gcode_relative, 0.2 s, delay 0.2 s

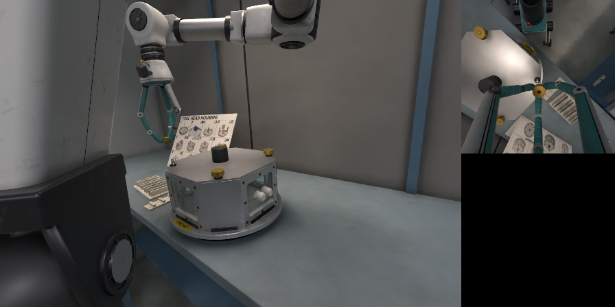R 452 8 242, 0 0 -100, 56 83 0, 23, tips 0 -15 198, 16 10 199, -16 10 199. Base. Camera -143 -169 328, 97 1 -25, -2 -99 -10

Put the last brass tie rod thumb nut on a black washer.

G91 G1 X-1.6 Y-2.1 Z-19.5 A0.0 B0.0 C0.0 S7.7
